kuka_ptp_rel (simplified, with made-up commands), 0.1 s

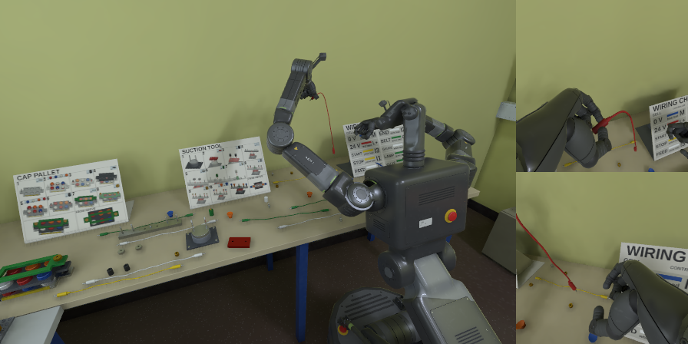R joints 106 54 -60 114 -94 69 -104, 522 -111 1024, -1 64 -77, 100 1 0, 19, tips 17 23 107, 17 70 108, 6 44 74, -9 40 66, -22 39 59. L joints 143 37 -76 73 104 -83 58, 553 127 1242, 4 -56 -83, -100 -1 -4, 1, tips 18 -35 105, 18 -58 107, 6 -44 63, -10 -42 56, -22 -41 51. Torso joints 139. Base. Camera -521 705 1496, 86 -22 -46, -28 -96 -6

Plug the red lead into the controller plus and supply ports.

R: PTP_REL {A1 -0.11, A2 -0.57, A3 -0.25, A4 -0.35, A5 -0.49, A6 -0.16, A7 0.13}
R: GRIP(18.7)
L: PTP_REL {A1 1.19, A2 -2.38, A3 0.19, A4 -2.33, A5 1.14, A6 -0.26, A7 1.54}
L: GRIP(0.0)
